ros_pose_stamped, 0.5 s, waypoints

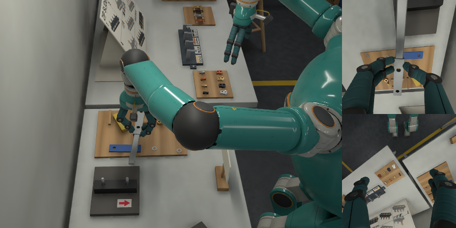R 368 -53 241, 0 0 -100, 0 100 0, 126, tips 0 -75 146, 12 74 147, -12 74 147. L 525 296 111, 0 0 -100, 92 39 0, 16, tips 0 17 144, 12 -17 146, -12 -16 146. Camera 79 996 971, 32 -65 -69, -88 -47 3
right_pose: {position: {x: 0.3685, y: -0.0532, z: 0.2413}, orientation: {x: -0.001, y: -1.000, z: 0.000, w: 0.000}}
right_gripper: {position: 0.1261}
right_thumb: {thumb_x: 0.0000, thumb_y: -0.0749, thumb_z: 0.1456}
right_index: {index_x: 0.0115, index_y: 0.0736, index_z: 0.1467}
right_middle: {middle_x: -0.0115, middle_y: 0.0736, middle_z: 0.1467}
left_pose: {position: {x: 0.5247, y: 0.2957, z: 0.1115}, orientation: {x: 0.553, y: 0.833, z: -0.002, w: 0.001}}
left_gripper: {position: 0.0161}
left_thumb: {thumb_x: 0.0000, thumb_y: 0.0166, thumb_z: 0.1444}
left_index: {index_x: 0.0115, index_y: -0.0166, index_z: 0.1459}
left_middle: {middle_x: -0.0115, middle_y: -0.0165, middle_z: 0.1461}

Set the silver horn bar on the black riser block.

right_pose: {position: {x: 0.3681, y: -0.0533, z: 0.2416}, orientation: {x: -0.001, y: -1.000, z: 0.000, w: 0.000}}
left_pose: {position: {x: 0.5065, y: 0.3334, z: 0.1147}, orientation: {x: 0.304, y: 0.953, z: -0.002, w: -0.001}}
left_gripper: {position: 0.0014}
left_thumb: {thumb_x: 0.0000, thumb_y: -0.0032, thumb_z: 0.1343}
left_index: {index_x: 0.0115, index_y: 0.0006, index_z: 0.1385}
left_middle: {middle_x: -0.0115, middle_y: 0.0017, middle_z: 0.1385}
